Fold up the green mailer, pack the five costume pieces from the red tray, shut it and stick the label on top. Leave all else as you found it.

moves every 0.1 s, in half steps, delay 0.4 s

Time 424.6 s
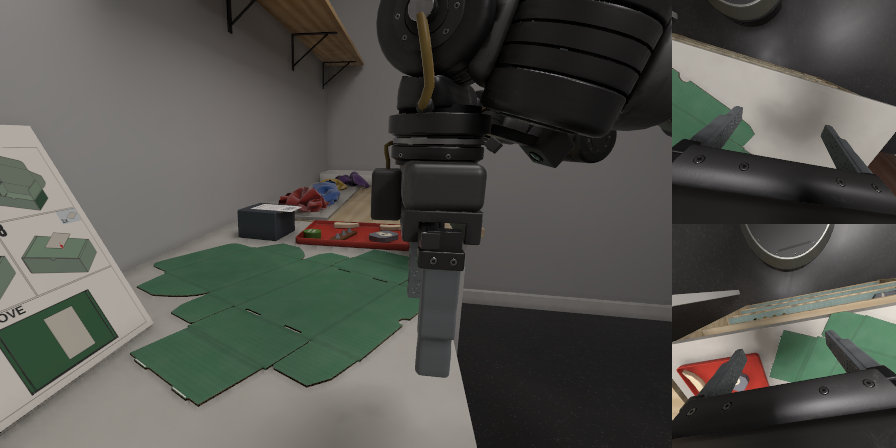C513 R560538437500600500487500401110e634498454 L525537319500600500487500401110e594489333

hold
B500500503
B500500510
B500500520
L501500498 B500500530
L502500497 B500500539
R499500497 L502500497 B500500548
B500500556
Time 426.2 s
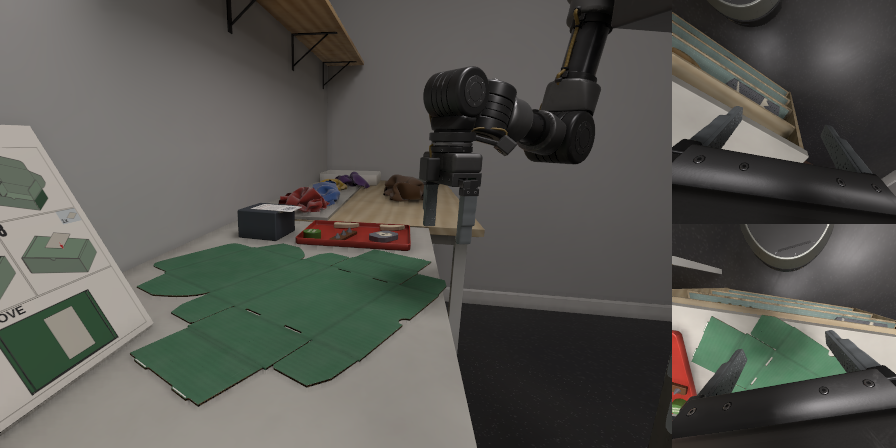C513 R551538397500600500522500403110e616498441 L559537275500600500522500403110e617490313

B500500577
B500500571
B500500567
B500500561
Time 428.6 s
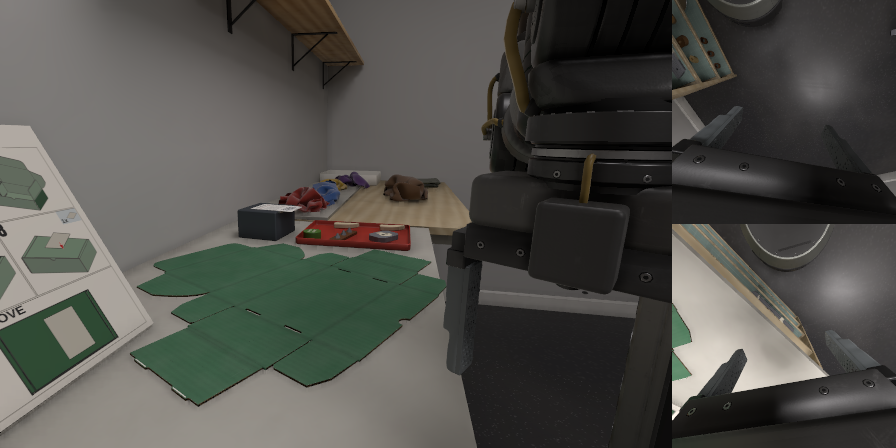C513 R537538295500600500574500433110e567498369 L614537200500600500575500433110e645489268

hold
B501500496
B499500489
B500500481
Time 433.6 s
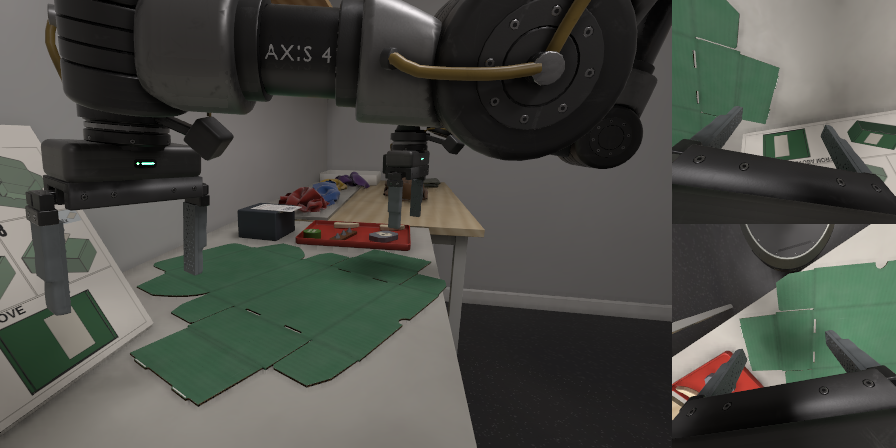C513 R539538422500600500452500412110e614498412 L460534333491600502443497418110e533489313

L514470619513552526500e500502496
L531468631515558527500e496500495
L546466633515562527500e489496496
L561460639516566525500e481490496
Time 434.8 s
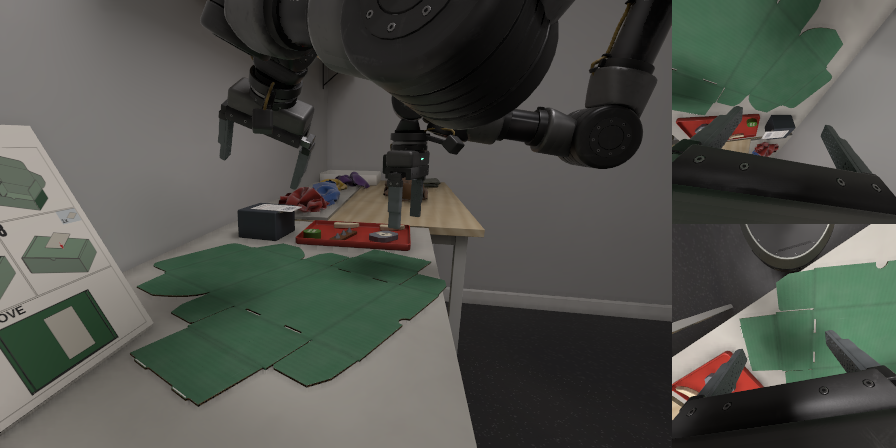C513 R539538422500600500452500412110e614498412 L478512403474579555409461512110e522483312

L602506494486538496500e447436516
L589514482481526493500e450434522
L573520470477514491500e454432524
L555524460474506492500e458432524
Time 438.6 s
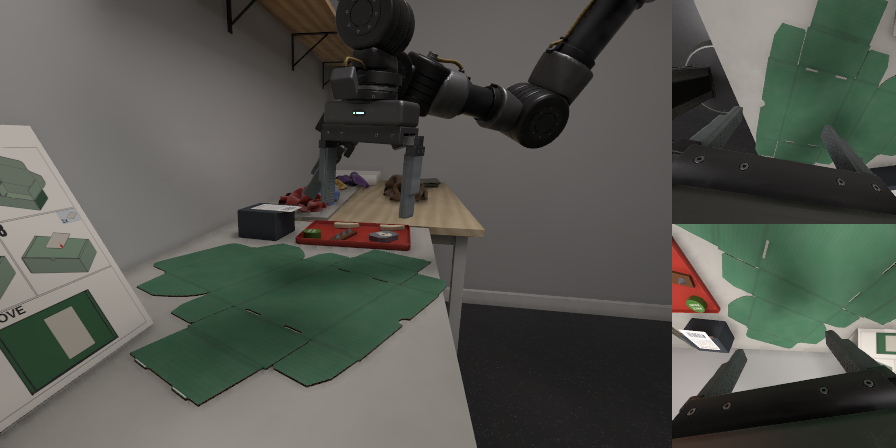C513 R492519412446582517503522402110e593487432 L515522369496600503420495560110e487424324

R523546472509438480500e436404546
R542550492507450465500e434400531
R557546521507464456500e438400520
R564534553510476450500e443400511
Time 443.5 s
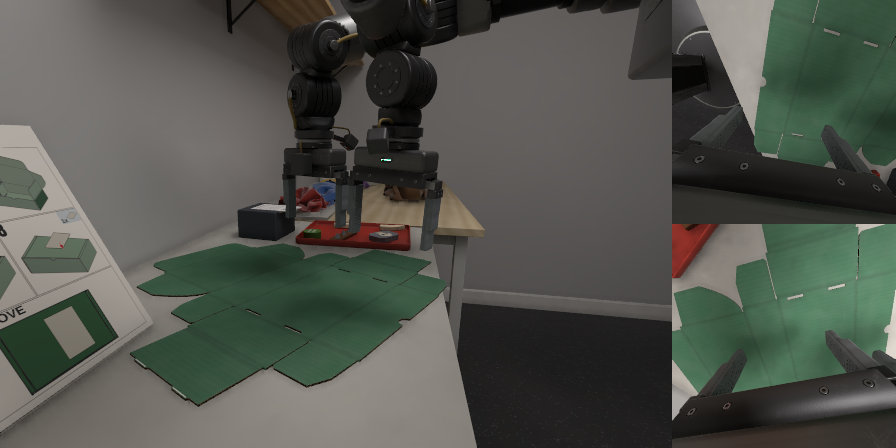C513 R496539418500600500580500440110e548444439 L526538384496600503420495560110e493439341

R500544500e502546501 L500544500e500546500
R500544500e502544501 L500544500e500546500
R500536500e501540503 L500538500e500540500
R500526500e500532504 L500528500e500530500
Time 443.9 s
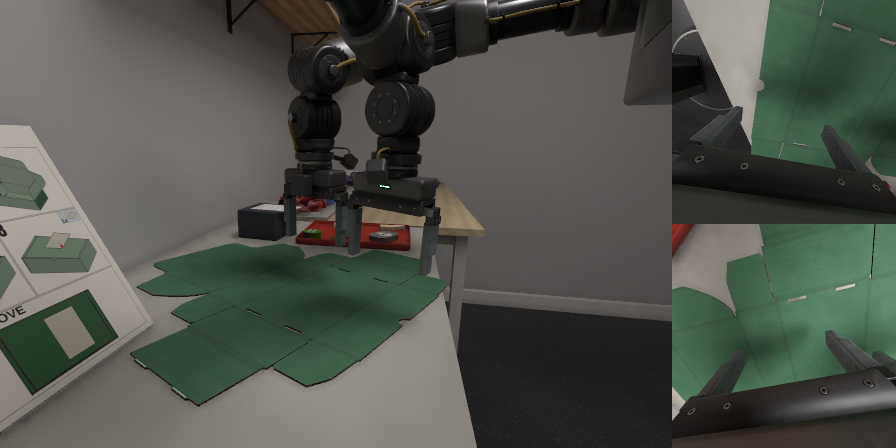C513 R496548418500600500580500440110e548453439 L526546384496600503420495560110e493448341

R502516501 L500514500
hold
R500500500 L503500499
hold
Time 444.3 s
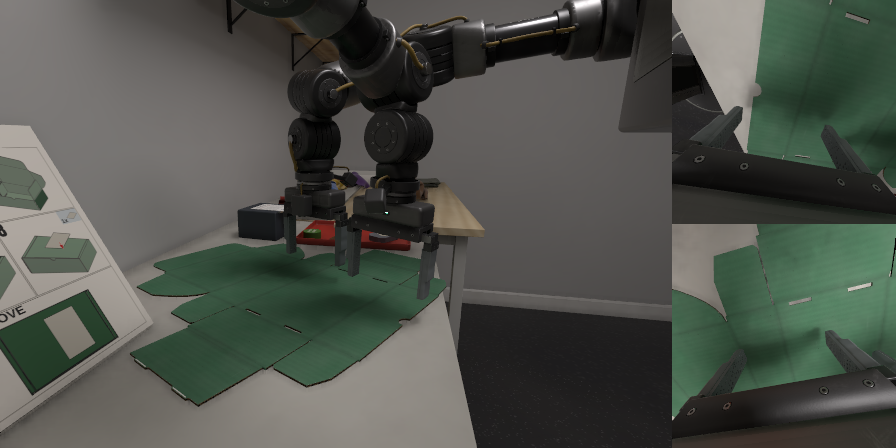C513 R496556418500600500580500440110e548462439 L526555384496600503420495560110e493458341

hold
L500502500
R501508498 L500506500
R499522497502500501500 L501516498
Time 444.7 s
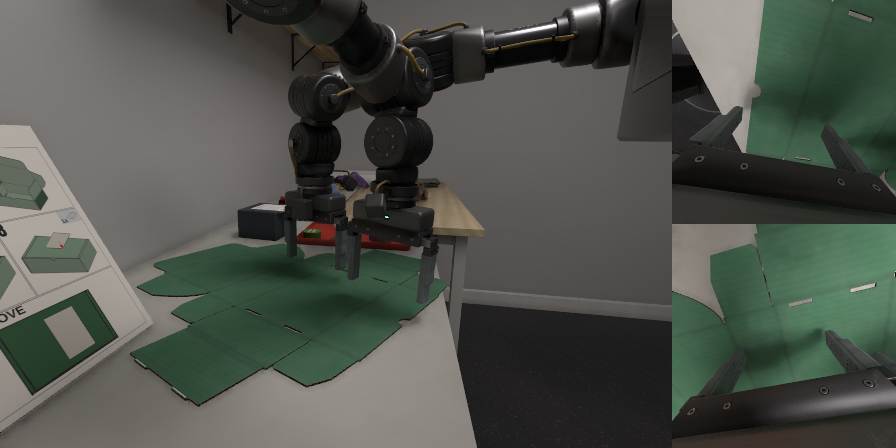C513 R496557418500600500580500440110e548464440 L526556384496600503420495560110e493459341

R500530496 L501526498
R500528496 L501528498
R498522499 L500522500502498501500
R500522500 L500516500
R500524500 L497514501
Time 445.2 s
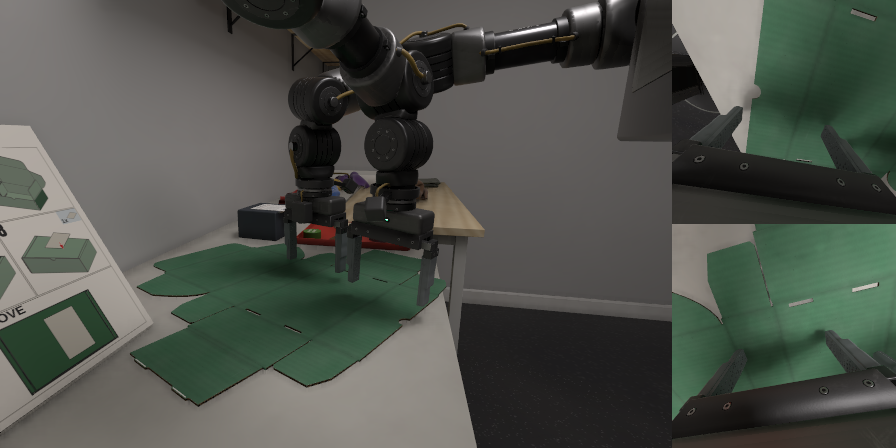C513 R496559418500600500580500440110e548466439 L526557384496600503420495560110e493461341

R500526500 L496514502
L493512505
L488512509500500500500
L484512512
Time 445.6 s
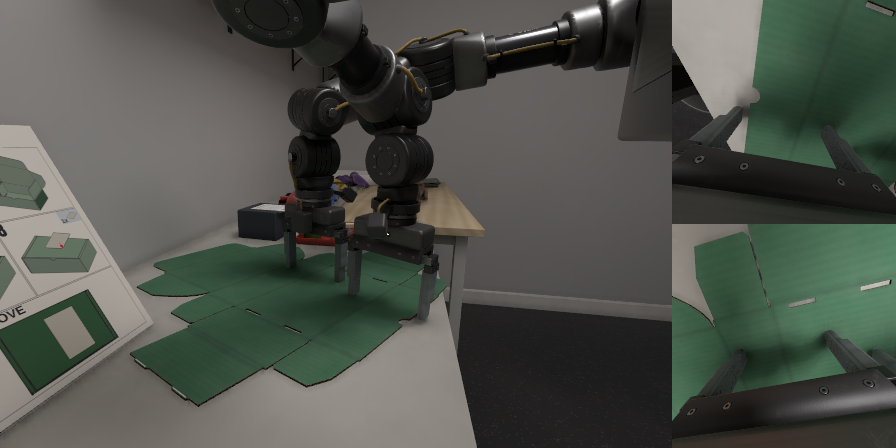C513 R496563417500600500580500440110e547468437 L526562383496600503419494559110e493465341

L481510512
L481510512
L480508511
L481500510
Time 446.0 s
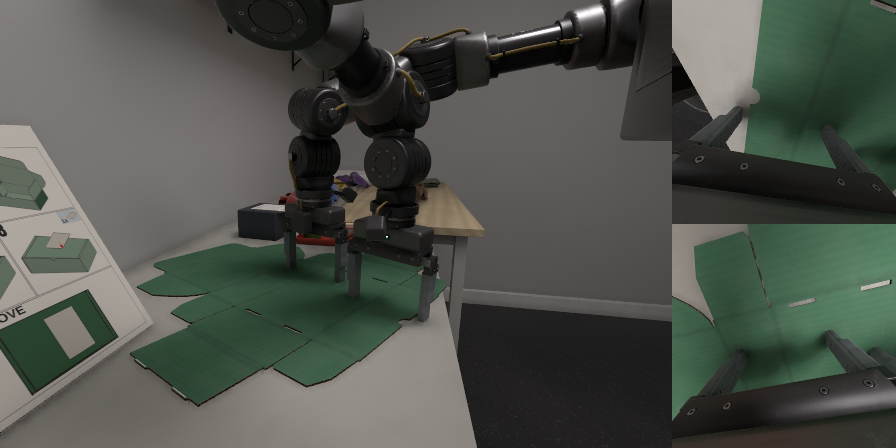C513 R496563417500600500580500440110e547469437 L526563383498600502420497559110e493465341

L485486510505500507500
L485472510
L483466513505500507500
L484476512
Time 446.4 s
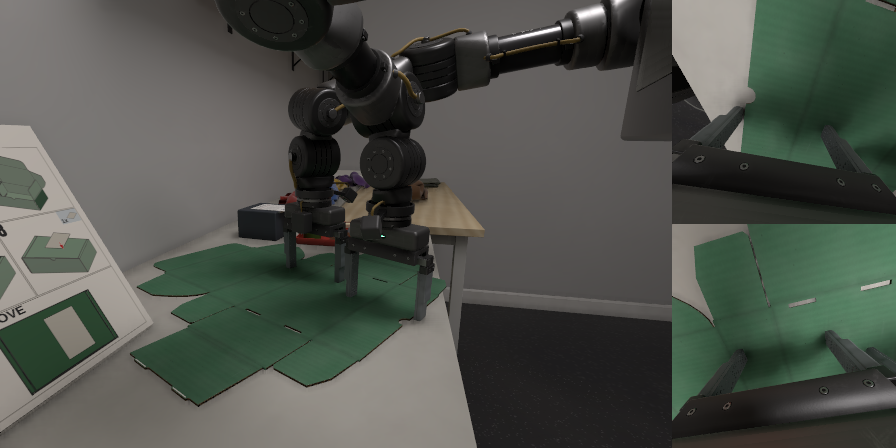C513 R496563417500600500580500440110e547469436 L525563384498600502420497559110e493465341

L493502505
L494520487500498500500
L479524456
L474518446499500497500e475504451
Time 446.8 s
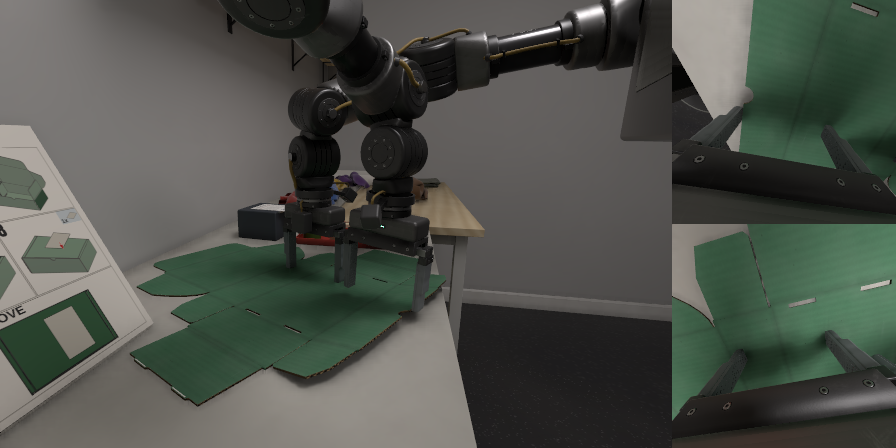C513 R496563417500600500580500440109e547469437 L524559385495600503420494560110e493462341

L483510465
hold
hold
hold
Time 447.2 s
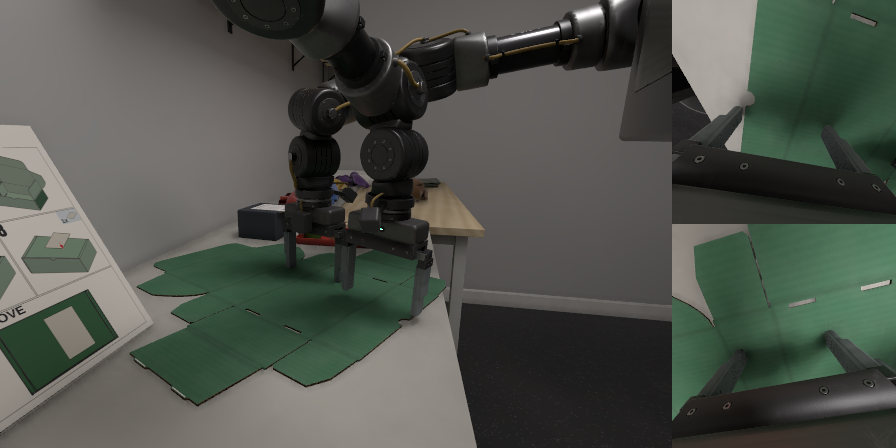C513 R496563417500600500580500440109e547469437 L523561381495600503419494559110e491464338

hold
L495502501
L494504503
L494504503
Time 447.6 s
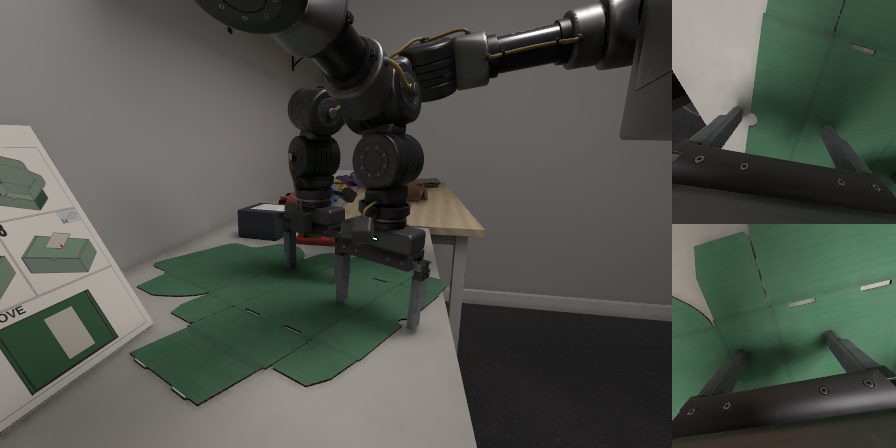C513 R496563417500600500580500440109e547469437 L521562376495600503420494559110e489463334

hold
L495502501
hold
L496502502
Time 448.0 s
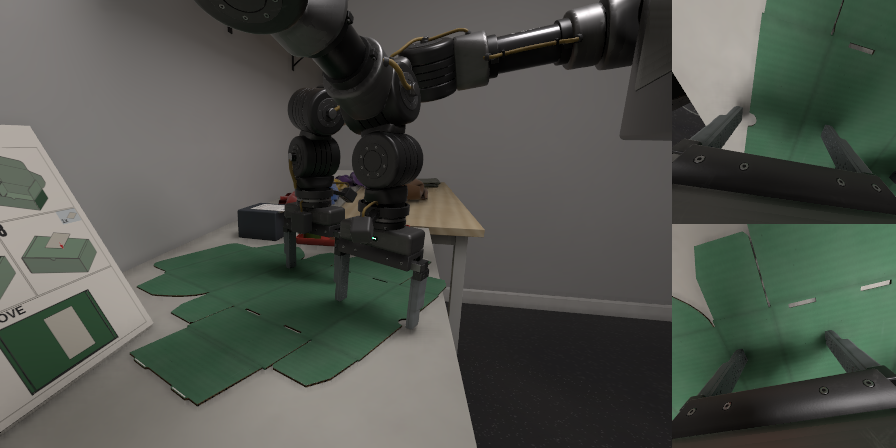C513 R496563417500600500580500440109e547469437 L521562376495600503420494559110e489463334

L512502519
L532502541
L532508541
L514516524
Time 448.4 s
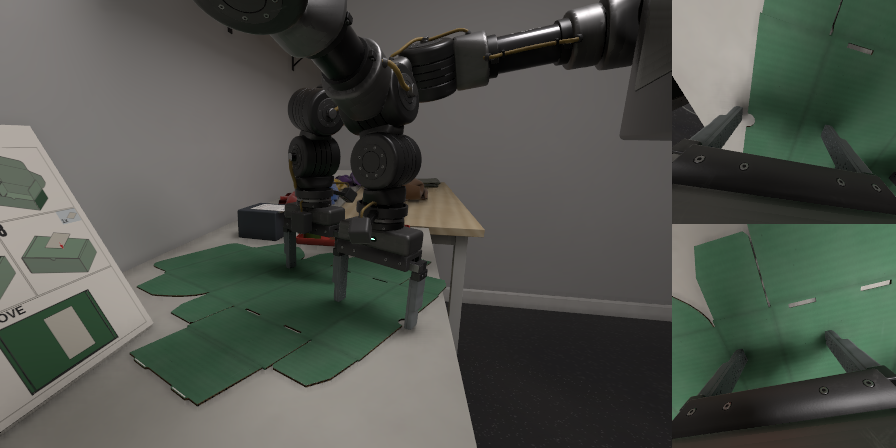C513 R496563417500600500580500440109e547469437 L520562377495600503420494559110e489464334

L494516510
L486512513
L482510515
L481510517
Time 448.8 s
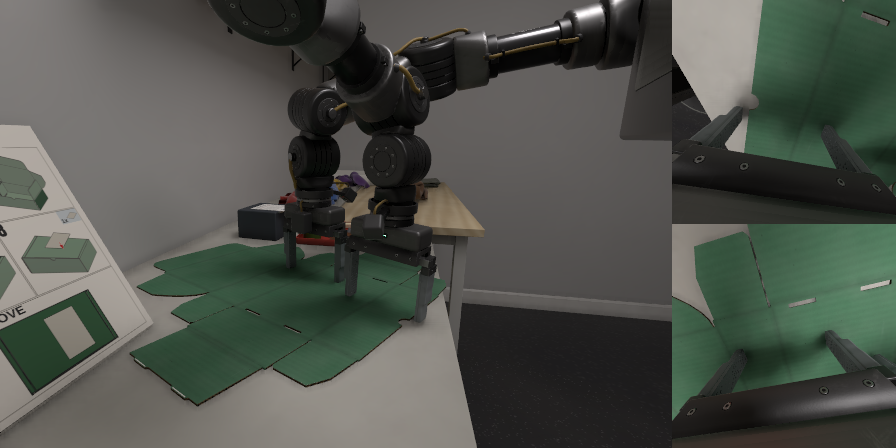C513 R496563417500600500580500440109e547469437 L525562383495600503420494559110e493465340

L483510513
R502526501 L483508513
L481496512
R500526500 L481480512505498507500
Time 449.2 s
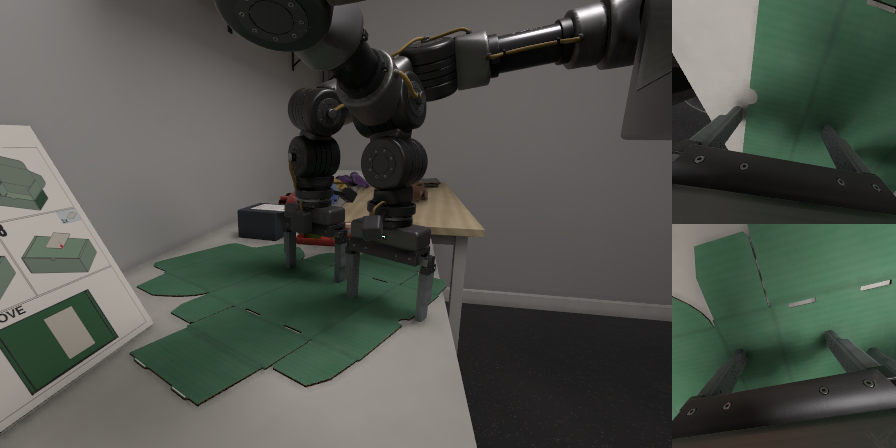C513 R496563417500600500580500440109e547469436 L525563384498600501420497560110e493466341

L479468513507498508500
L479468513
L483486509
L495512501e500502500
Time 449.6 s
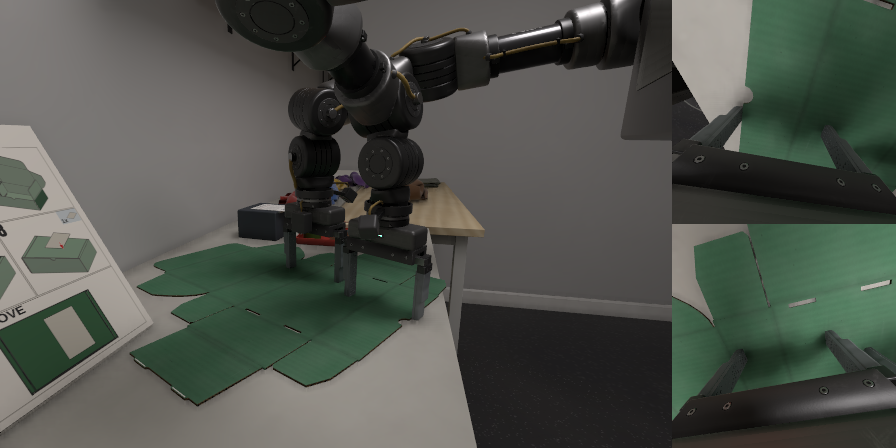C513 R496563417500600500580500440109e547469437 L524563385498600501420497560110e493465341

L490526478502500501500e493512484
L477528452500500500500e478514458
L477520452e478508458
L486510476e490504478
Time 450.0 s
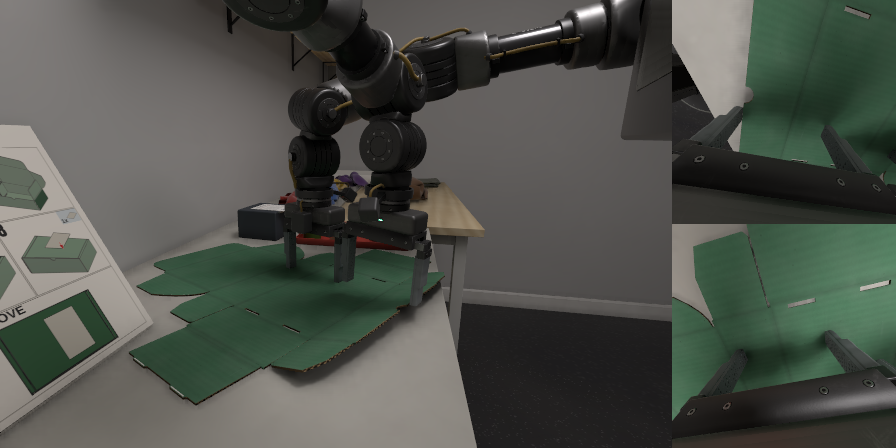C513 R496563418500600500580500440109e547469436 L524557385495600503420494560110e493461341

hold
L498502503498500499500
L498502503
hold
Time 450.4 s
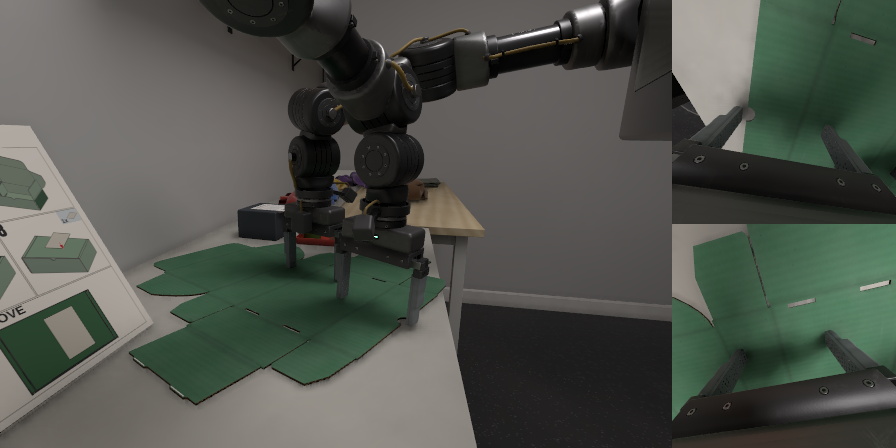C513 R496563418500600500580500440109e547469437 L521562378495600503420494559110e490464335

hold
L510504519
L529504542
L527510541
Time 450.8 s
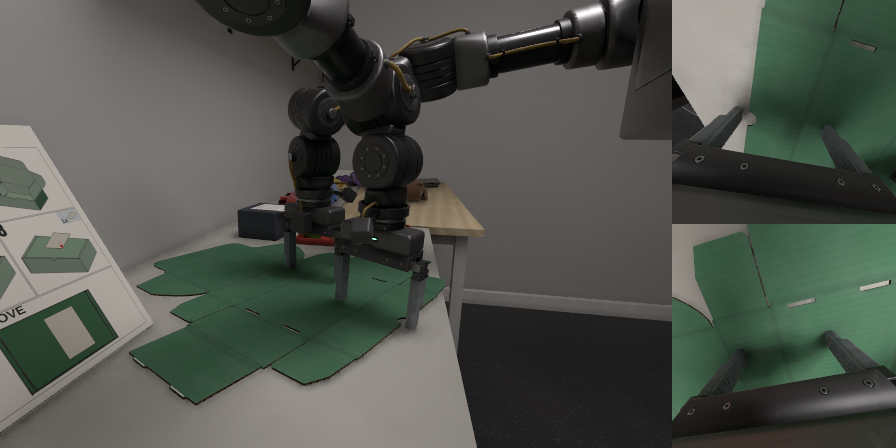C513 R496563418500600500580500440109e547469436 L521562377495600503420494559110e490464335

L510518522
L493518508501500498500
L489516512
R502526501 L485514514
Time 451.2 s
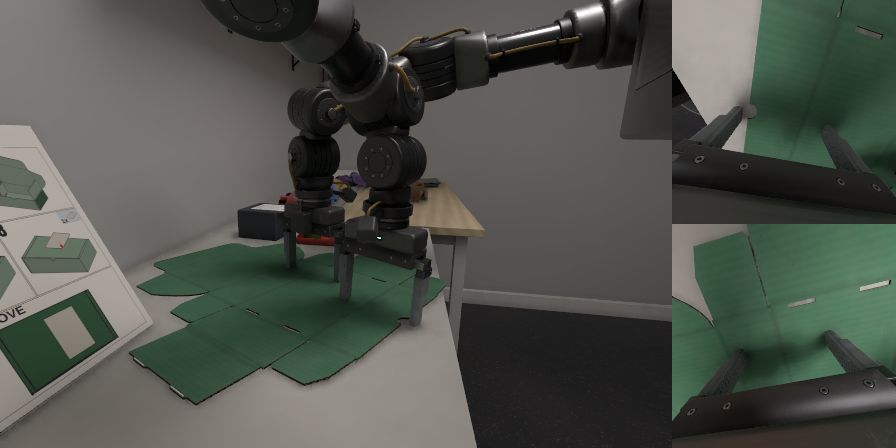C513 R496563418500600500580500440109e547469437 L524562381495600503420494559110e492464339

L483514518
L481512517
L482510515
L480500514
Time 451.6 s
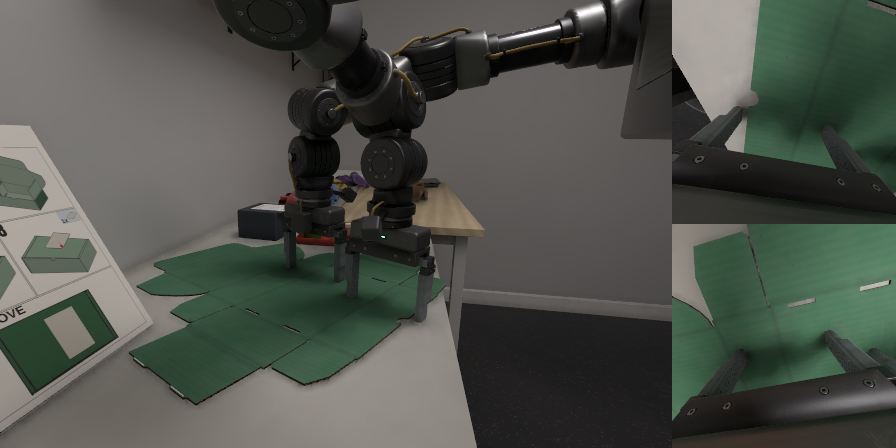C513 R496563418500600500580500440109e547469436 L525563383498600501420497560110e493465341

L481484512505498507500
L478468515507498508500
R495504501500500500500 L500508500499500497500
R496504502
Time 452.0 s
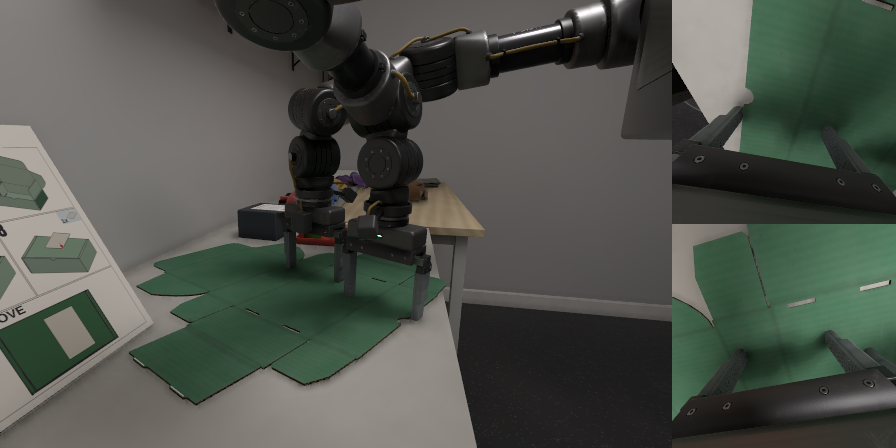C513 R496563418500600500580500440109e547469437 L524563385498600501420497560110e493465341

hold
hold
hold
R502508501 L490494478503500506500
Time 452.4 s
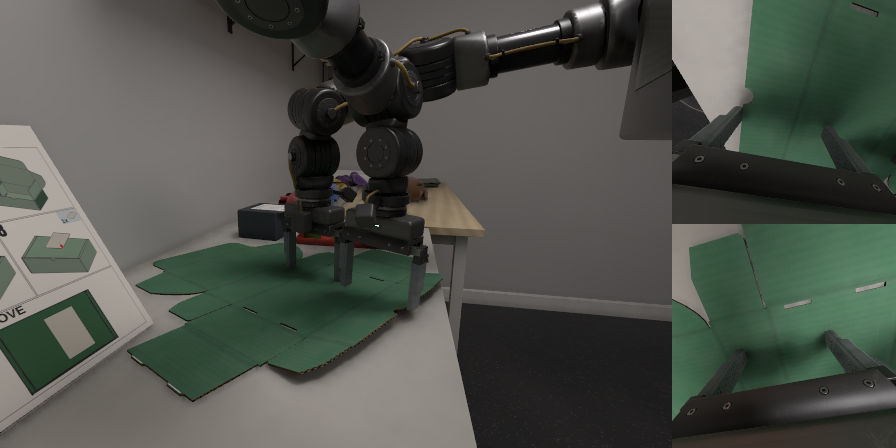C513 R496563418501600500580499440110e547469437 L523561385497600502420496560110e493464341

R500512500 L478488455506500510500
R501516498 L463492440
R501520498 L455502442
L465510461
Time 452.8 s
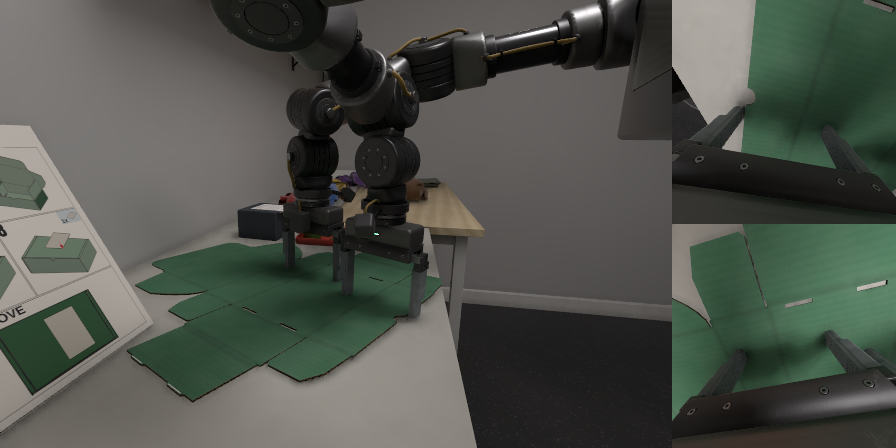C513 R495563418500600500580500440110e547468437 L523563385498600502420497560110e493465341

L484512488500500500500e493500484
L491508504
L488502509
L488502509
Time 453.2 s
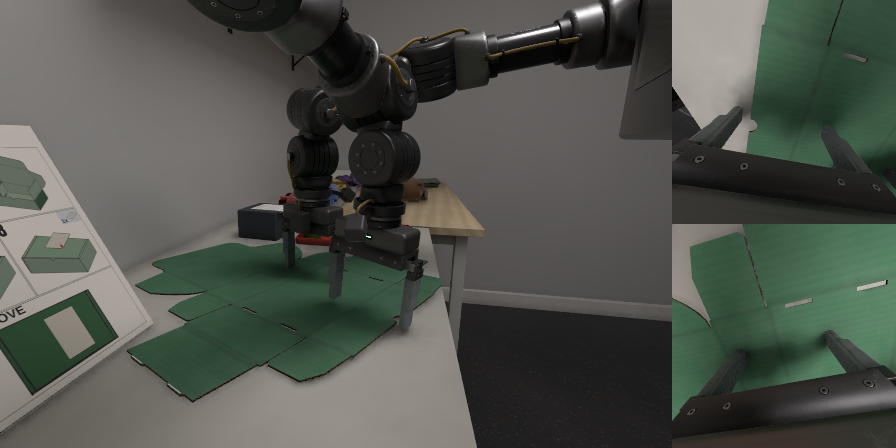C513 R495563418500600500580500440110e547469436 L517561374493600504420492560110e488464330

L489500507502500504500
L492492507507500508500
L494484503509500512500
L491476504512500516500
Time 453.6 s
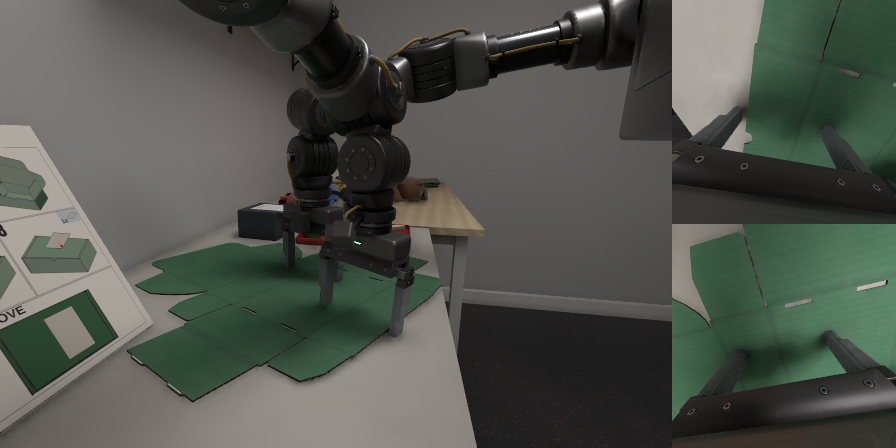C513 R495563418500600500580500440110e547469436 L514562373493600504421492560110e487463328

L490472506512500516500
L488466509509500512500
L487460511507500508500
L487472511
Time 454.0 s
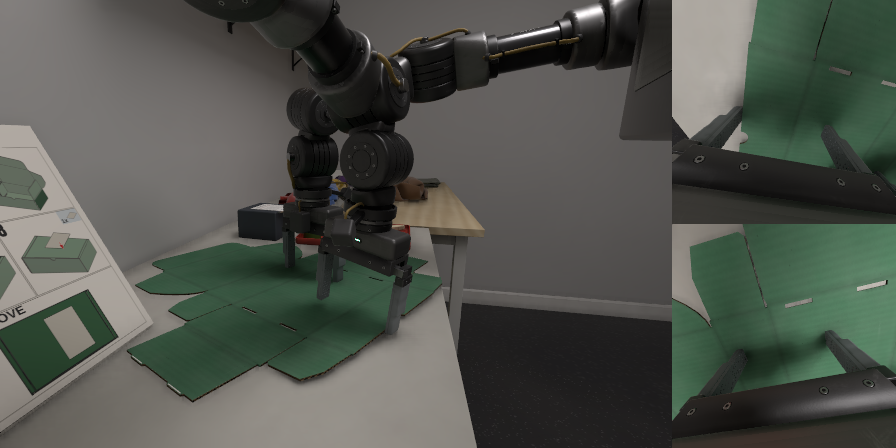C513 R495563418500600500580500440110e547469436 L514560373488599508421486560110e487462328

R504520498 L491488508503500502500
hold
hold
L483484513504500500500
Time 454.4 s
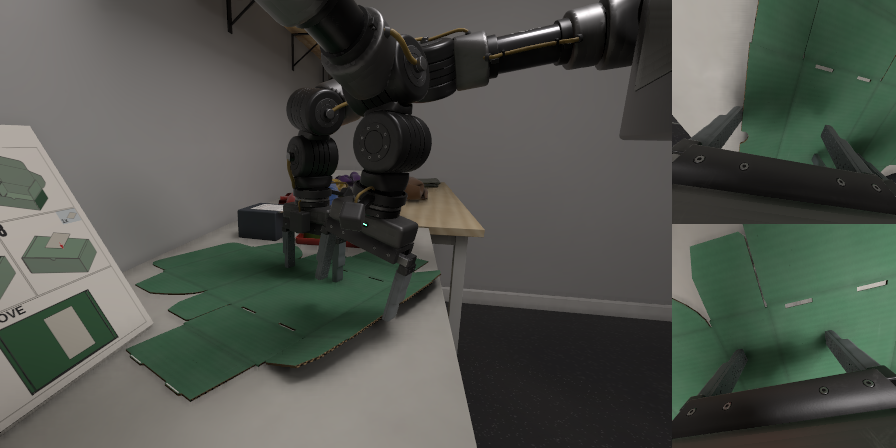C513 R495563418500600500580500440109e547469436 L512554374480597514423476559110e487458328

L469470521506500497500
L458464529510500494500
L452472532512500495500e485482461
L449480533512498495500e489488463
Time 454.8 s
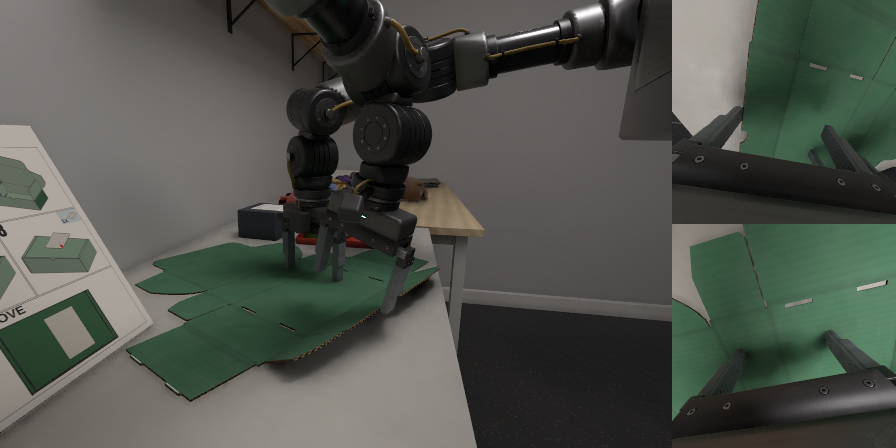C513 R495563418500600500580500440109e547469436 L512552374480597515423475559110e486457328

L448484535512498495500e490494469
L450494536512500495500
L450502536511500497500
L452512535510498503500
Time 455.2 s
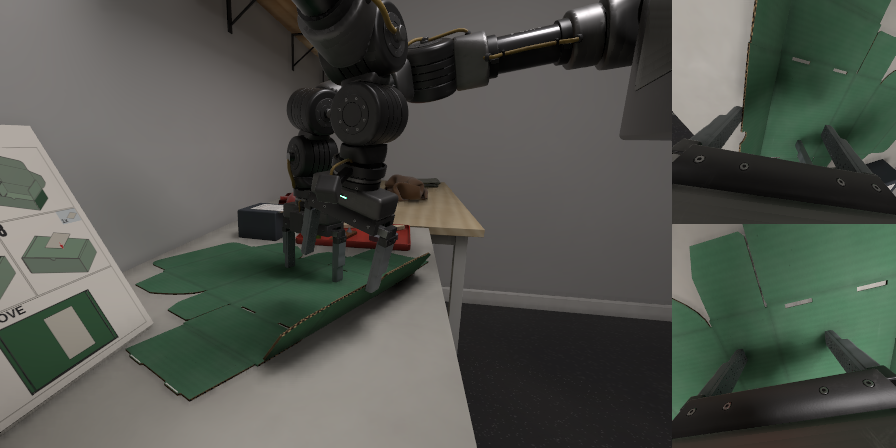C513 R495563418500600500580500439109e547469436 L506546378484597520422475558110e484452321

L459518532509498508500
L468526528508498509500
L472530525508498509500
L477532519507500508500
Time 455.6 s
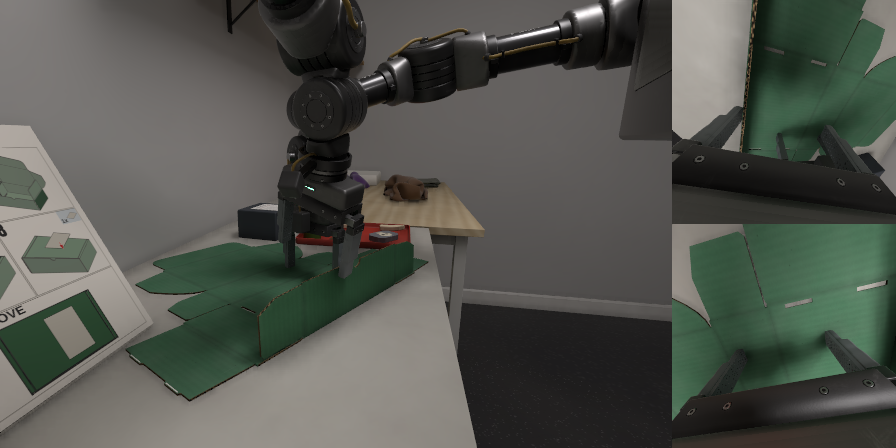C513 R495563418500600500580500439109e547469436 L497544385488596527421474556110e482452315

L482534515505500507500
L484538512505498507500
L483546509
R501520498 L486542508
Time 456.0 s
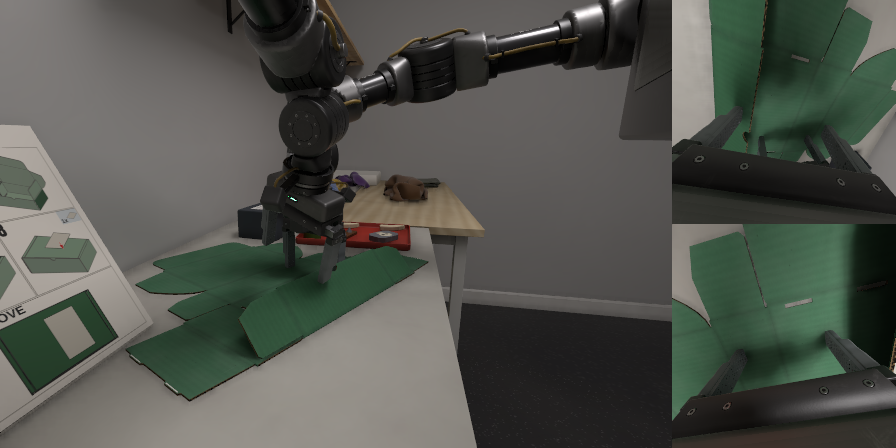C513 R495563418500600500580500439109e547469436 L490548390482593531422468553110e483457316

L487538506
hold
hold
hold
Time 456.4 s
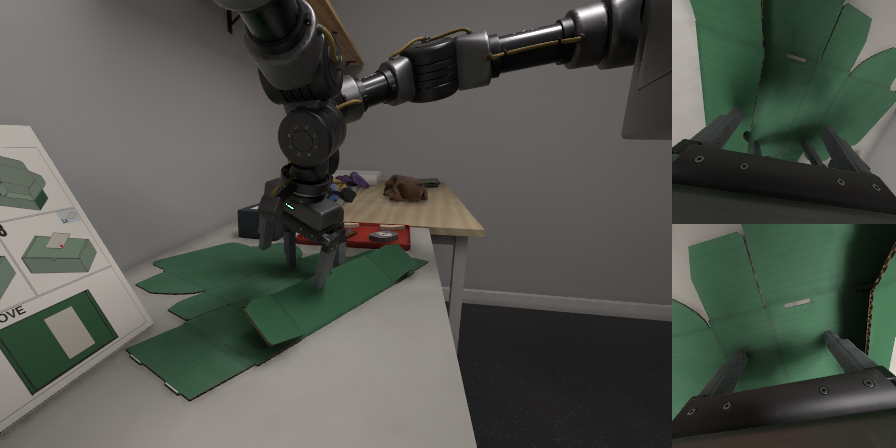C513 R495563418500600500580500440108e547469436 L488550391481593532422466552109e483459317

L501502498500502500500e498492496
L513472489493504492460e497464498
L517448478489510487460
R502518501500496500460 L512442468486518488460
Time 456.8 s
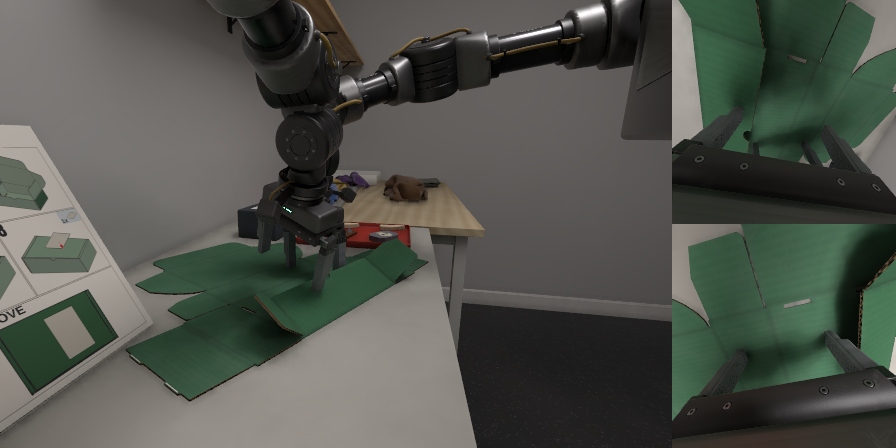C513 R495563418500600500580500440108e547469436 L488551391481593531422467552109e483460317

R506510513501484503460 L492460465489526496460
R512498528503468506460 L472484468490534501460
R513488538505462512460 L462496474493536505469
R513480542505460512466 L459496474493538508500
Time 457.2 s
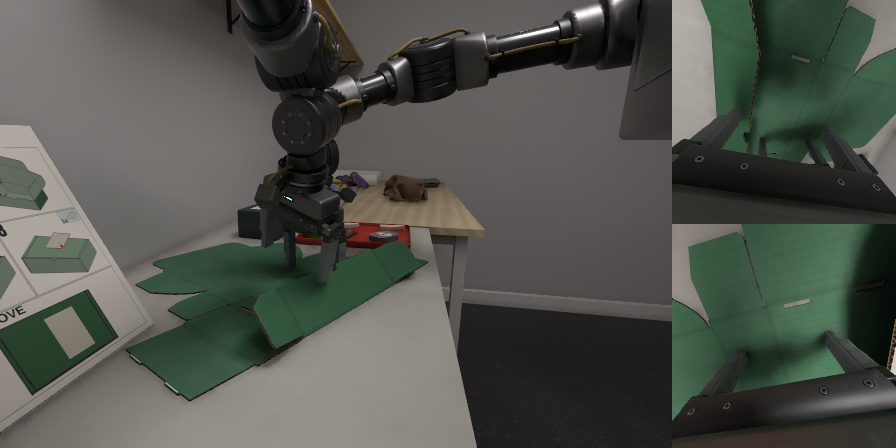C513 R495563418500600500580500440108e547469436 L490546389488596527422474557106e483454317

R515474539503462511500 L460498473493536508500
R515474534503462511500 L460502473494536506500
R513478533504462509500 L459506479494536506500
R513482533503460506500 L461510484494538506500e502488501
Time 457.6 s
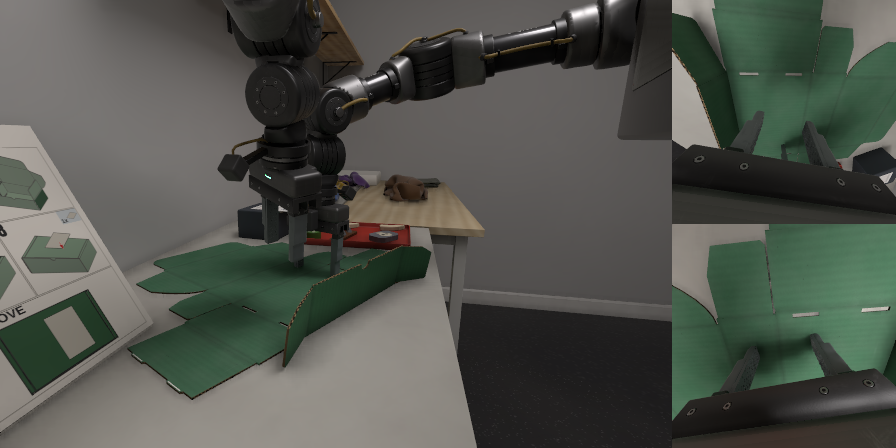C513 R497562422496600501589504455068e550466445 L486540382494597522436480574048e482448312

R511486529501462505500e518472533 L464514491495538504500
R510490527501462503500e516476525 L466514492494536503500
R508492523502460501500 L467514493495536504500
R508500518503460499500 L468518491495538504500
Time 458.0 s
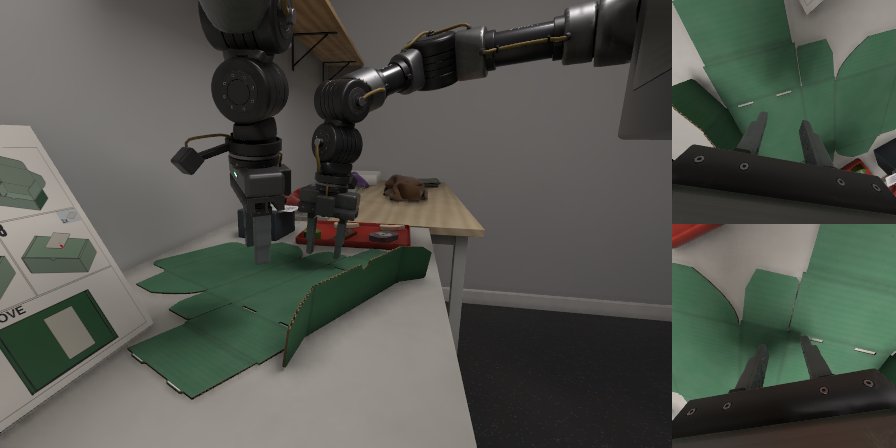C513 R500557430488599501598512482045e555460457 L477541377495598519460481590045e481446308

R508502518503462499500 L468520495496538502500
R506504517502462497500 L469520498495538501500
R505506519502462497500 L471522502495538501500
R504508516500462496500 L472522505496536502500e506522526
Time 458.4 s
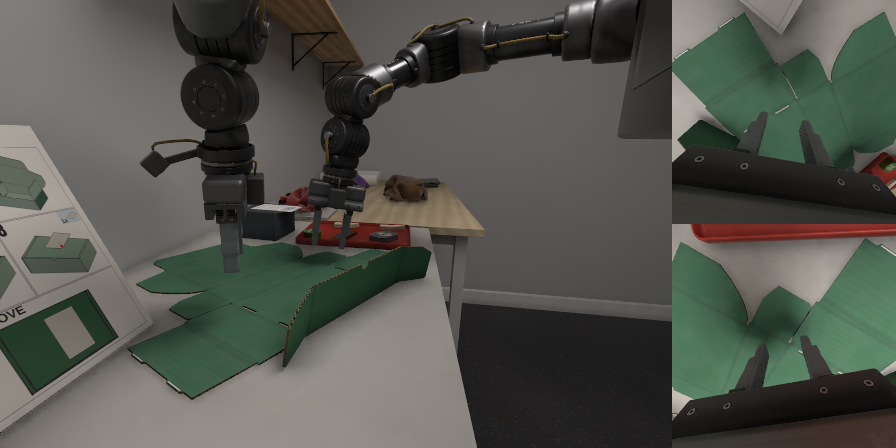C513 R502554436485599499598515510045e559455462 L470543375497599516486484598045e482445311

R505508515500462496500 L472524505496536502500e504528525
R503506511503462495500 L470526504496536500500e506530534
R502504513502462497500 L469526505496538500500e511530541
R505508515502462497500e498508496 L472526505495538501500e513530542
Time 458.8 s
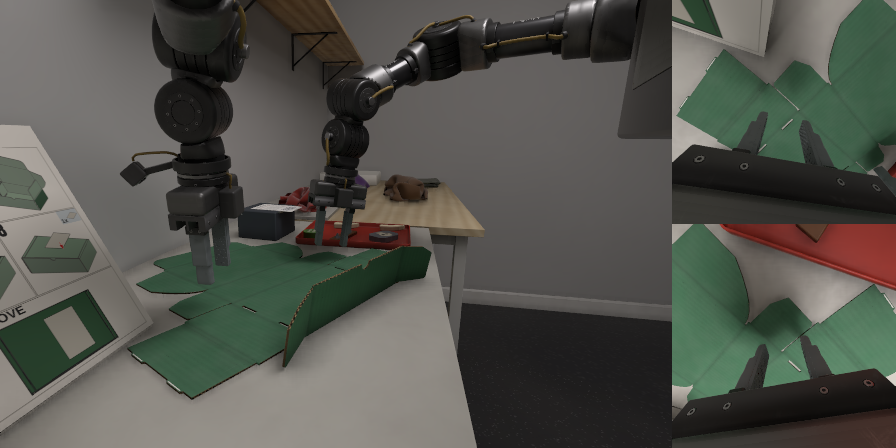C513 R503555439488599497592513538045e560454464 L463548374500599513514487598045e483447316

R506508517502462497500e499508497 L472524505496538502500e512534539
R508510514503464495500e498510496 L475522504496534502500e515534539
R504504509502478497500 L485514503497522501500
hold
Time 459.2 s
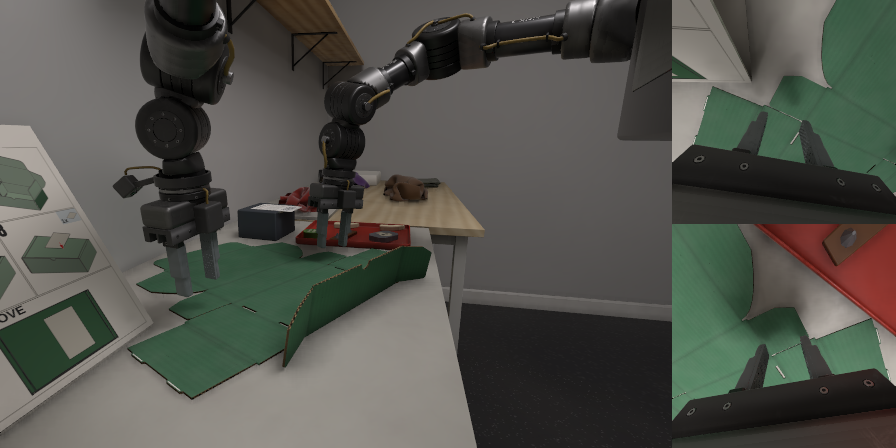C513 R504557442492600495578509562045e559453462 L457553375503600509540490591045e484453323

R500500500500498500500
R501500498
hold
hold
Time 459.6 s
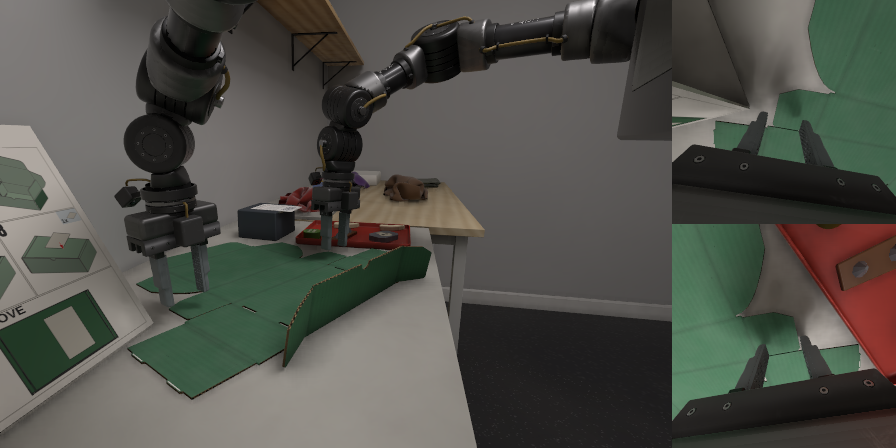C513 R505558445496600495561506579045e558455462 L452557376504600506560493579045e487459330

hold
L501498498
L504498498
hold
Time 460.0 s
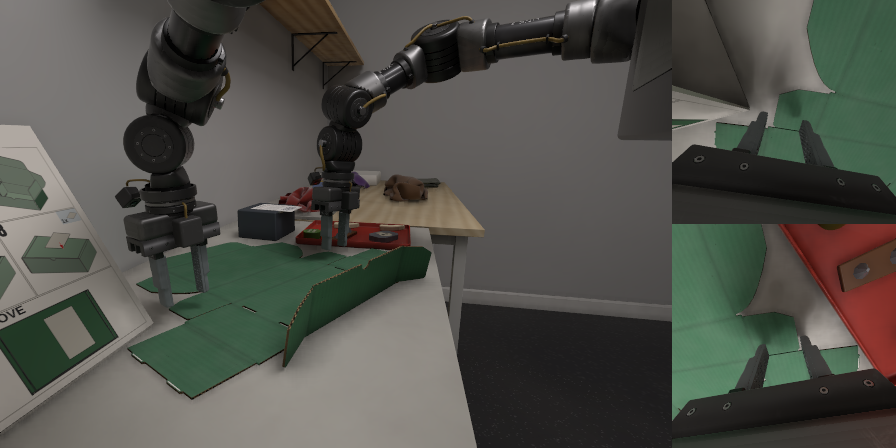C513 R505558445496600495560506580045e558455462 L452557376504600506561493579045e487459331

hold
R499508502 L501508503
R500518504 L499518506
R501524505 L498524508e510530515
R500524507 L499524506e509532512
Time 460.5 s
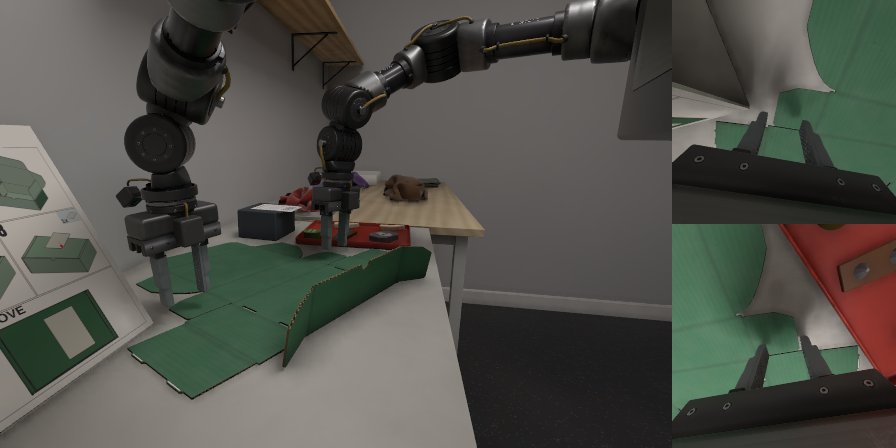C513 R505558445496600495560506580045e558455462 L452557376504600506561493579045e487458330

R498522503 L502524504
R497518498 L504520505
R493512492 L507512508
R490512485 L507508511
